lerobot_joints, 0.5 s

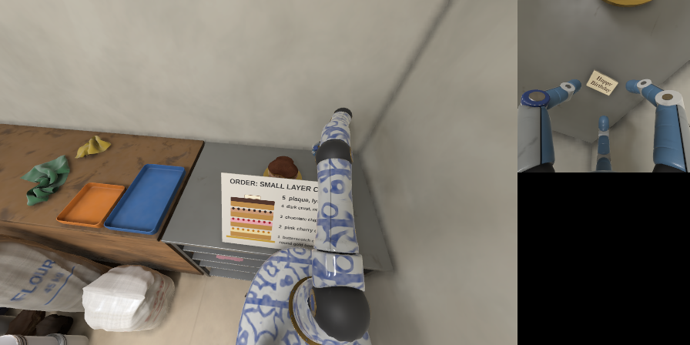R joints -2 68 -32 46 33 69 -29, 705 -105 76, 8 1 -100, 99 11 8, 74, tips 0 -46 147, 38 23 146, -39 23 146. Torso joints 593. Base. Camera 16 159 753, 63 7 -77, 11 -99 0
{"j1.pos": -2.0, "j2.pos": 67.5, "j3.pos": -31.9, "j4.pos": 46.0, "j5.pos": 33.0, "j6.pos": 68.8, "j7.pos": -28.7, "grip.pos": 52, "thumb_x.pos": 0.0, "thumb_y.pos": -45.5, "thumb_z.pos": 146.7, "index_x.pos": 38.2, "index_y.pos": 22.6, "index_z.pos": 146.3, "middle_x.pos": -38.8, "middle_y.pos": 22.5, "middle_z.pos": 146.4, "t1.pos": 593.4, "forward.pos": 0.0, "left.pos": 0.0, "turn_left.pos": 0.0}

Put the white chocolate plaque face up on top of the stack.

{"j1.pos": -0.7, "j2.pos": 72.4, "j3.pos": -30.8, "j4.pos": 43.3, "j5.pos": 33.0, "j6.pos": 67.1, "j7.pos": -28.3, "grip.pos": 53, "thumb_x.pos": 0.0, "thumb_y.pos": -45.3, "thumb_z.pos": 146.9, "index_x.pos": 38.6, "index_y.pos": 22.9, "index_z.pos": 146.3, "middle_x.pos": -39.2, "middle_y.pos": 22.8, "middle_z.pos": 146.4, "t1.pos": 593.5, "forward.pos": 0.1, "left.pos": 0.0, "turn_left.pos": 0.0}
